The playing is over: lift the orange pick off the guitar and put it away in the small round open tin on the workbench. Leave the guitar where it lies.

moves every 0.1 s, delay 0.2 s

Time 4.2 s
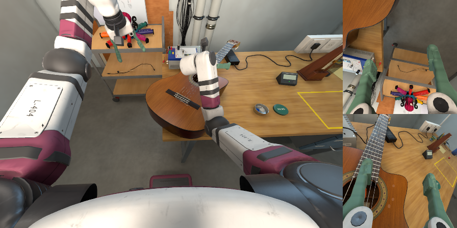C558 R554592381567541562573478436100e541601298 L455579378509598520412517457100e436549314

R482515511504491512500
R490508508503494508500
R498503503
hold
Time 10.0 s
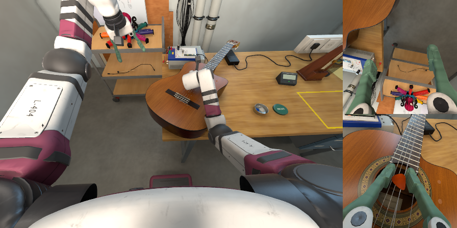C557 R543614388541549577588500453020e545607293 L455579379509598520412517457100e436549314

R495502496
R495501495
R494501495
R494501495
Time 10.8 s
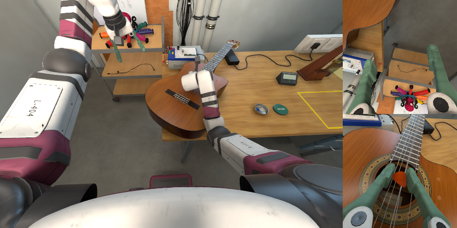C558 R542614386542549577588500452021e543608291 L455579378509598520412517457100e436549314

hold
hold
hold
hold
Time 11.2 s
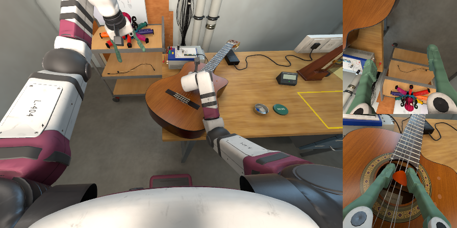C558 R542614386542548577588500453020e543609291 L455579378509598520412517457100e436549314

hold
hold
L499500500
hold
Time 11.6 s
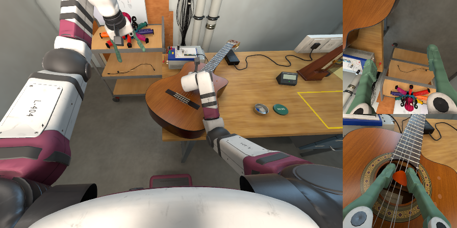C558 R542614386541548577588500453020e543609291 L455579378509598520412517457100e436549314

R497501498
R496499498
R495497497
R496494497
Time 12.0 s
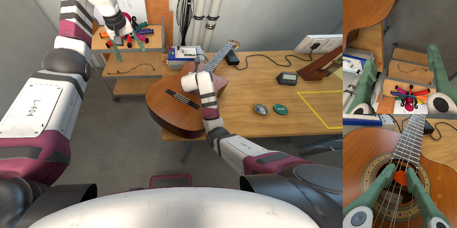C558 R542614386541548577588500453020e543609290 L455579378509598520412517457100e436549314

R496491497
R496488498
R497485498
R499483499
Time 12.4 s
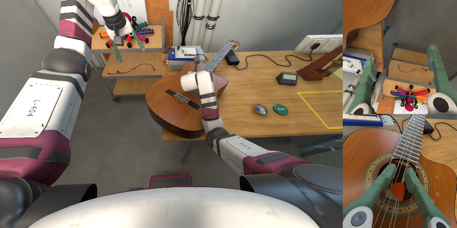C558 R541612384541549577588500453018e542609291 L455579378509598520412517457100e436549314

R500484500
R501490500
R501504500
hold
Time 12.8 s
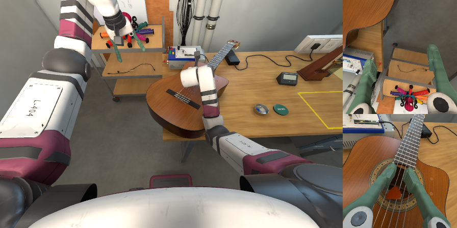C558 R540606384541549577588500453017e543607292 L455579378509598520412517457100e437549314

hold
hold
hold
R499501498500503500518
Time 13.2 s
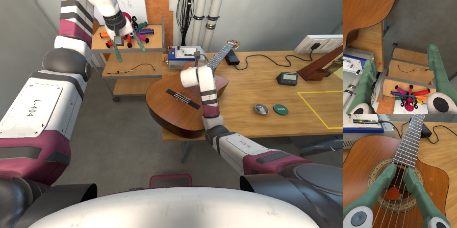C558 R540607384541549577588500453017e543607292 L455579378509598520411517457100e437549314

R499502496500507500500
R498501495500510500500
R497502494499511500500
R498502493499512501500
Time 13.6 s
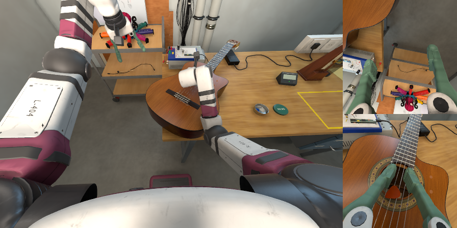C558 R540607383545549575586500449017e540607292 L455579378509598520411517457100e436549314

R499503493499512501500
R499502494500510500500
R499502496500508500500
R499501498500505500500
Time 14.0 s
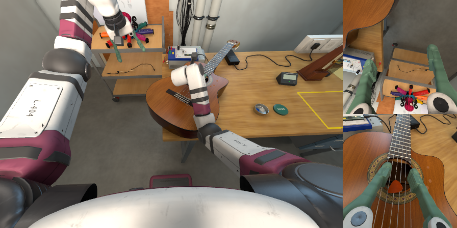C558 R539608380557550565576500434035e534604293 L455579378509598520412517457100e436549314

hold
R500500499
hold
R501500499
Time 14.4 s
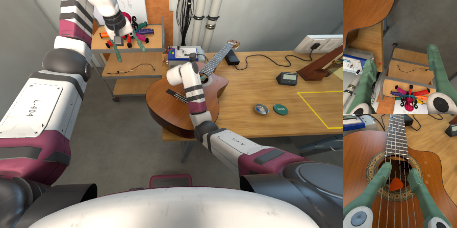C558 R539609379562550561570500429035e532603294 L455579378509598520412517457100e436549314

R505501500
R508501500
R509502500
R509503499
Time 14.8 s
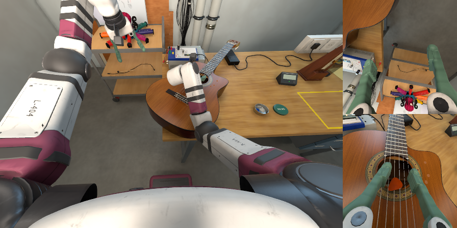C558 R540609379562550561570500429035e533603294 L455579378509598520412517457100e436549314

R505504500
R502504500
R500503500
hold
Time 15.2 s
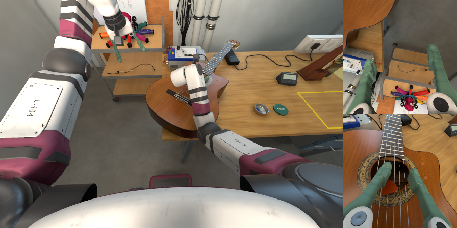C558 R543610379562550561570500429035e534604293 L455579378509598520412517457100e436549314

R498500501
R498500501
R498500501
R497499501
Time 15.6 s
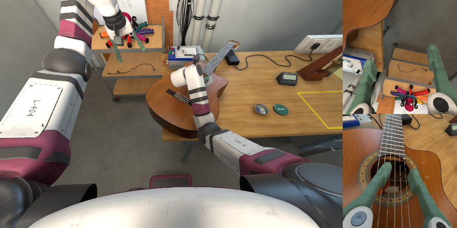C558 R543611379562550561570500429035e534604293 L455579378509598520412517457100e436549314

R498499501
hold
hold
hold
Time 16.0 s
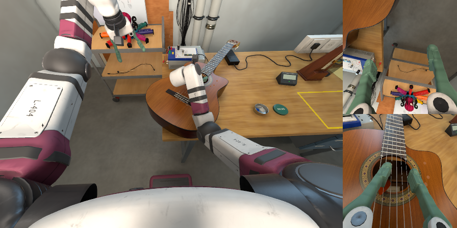C558 R542611380562550561570500429035e534604294 L455579378509598520412517457100e436549314

R500500500
R500499500
R500498500
R501497500
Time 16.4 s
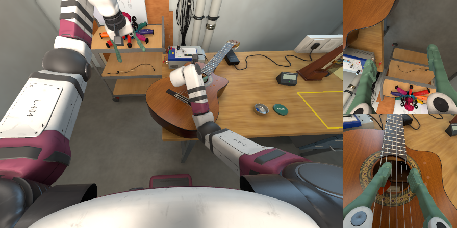C558 R542611380562550561570500429035e534604294 L455579378509598520412517457100e436549314

R501496499
R499495497499500500505
R497496495497498501500
R495497493495496502513
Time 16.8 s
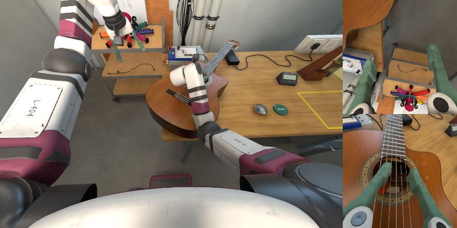C558 R542610380562550561570500429035e534604294 L455579378509598520412517457100e436549314

R494498491493495503500
R493498490492494504517
R494499489492493504500
R494501489491493503506
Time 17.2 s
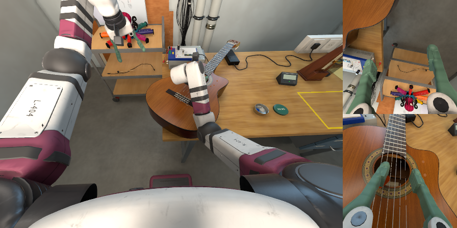C558 R540608377557556560574497433046e534604294 L455579378509598520412517457100e436549314

R494502490492494503500
R495501492494496503500
hold
R499500499499499500500
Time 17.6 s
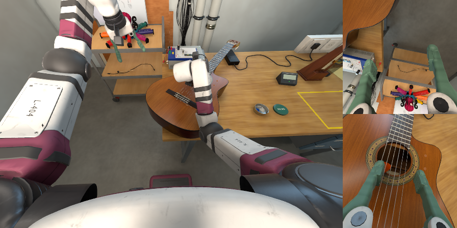C558 R537608372547566558581494441060e536604294 L455579378509598520412517457100e436549314

hold
R500500500
hold
R500502499
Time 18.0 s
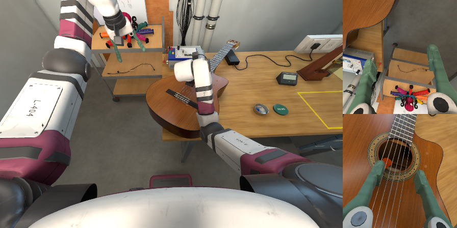C558 R536608371545568557582493443060e537604294 L455579378509598520412517457100e436549314

R500504499500501501500
R500504499
R500503500500500500500
R501503502
R503503503
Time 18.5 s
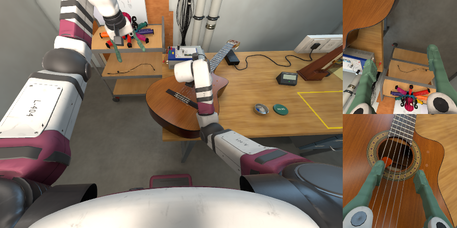C558 R536610371545569557582494443060e537605294 L455579378509598520412517457100e436549314

R504502505
R504501505
R504501505
R504501504
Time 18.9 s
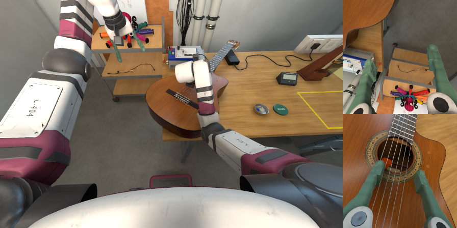C558 R537611372545568557582493443060e538605294 L455579378509598520412517457100e436549314

R503501503
R502501502
R501500501
hold
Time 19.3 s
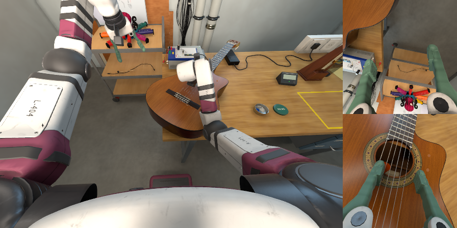C558 R539611374545568557582493443060e540604295 L455579378509598520412517457100e436549314

hold
R500501500
R500502500
R500503500
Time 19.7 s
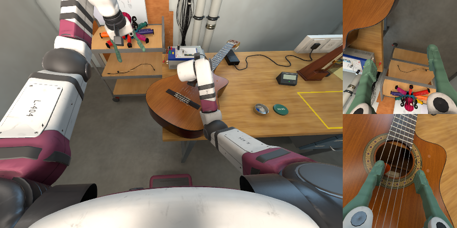C558 R539611374545568557582493443060e540604296 L455579378509598520412517457100e436549314

R500504500
R500504500
R501504500
hold
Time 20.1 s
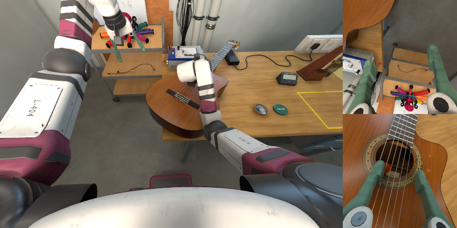C558 R539612375545568557582494443060e540604296 L455579378509598520412517457100e436549314

hold
R500504499
R499504498
R498503497
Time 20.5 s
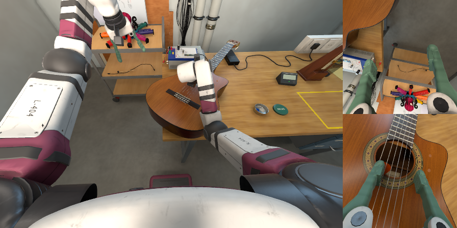C557 R539612375545568558582494443060e540604295 L455579379509598520412517457100e436549314

R498503497
hold
hold
hold
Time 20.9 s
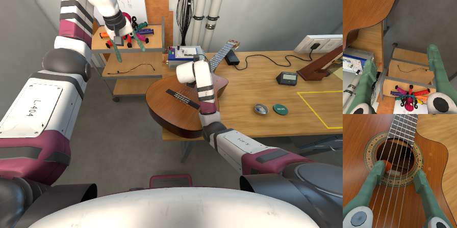C557 R538612374545568558582494443060e539605295 L455579378509598520412517457100e436549314

R502502502
hold
R503503503
R504503504
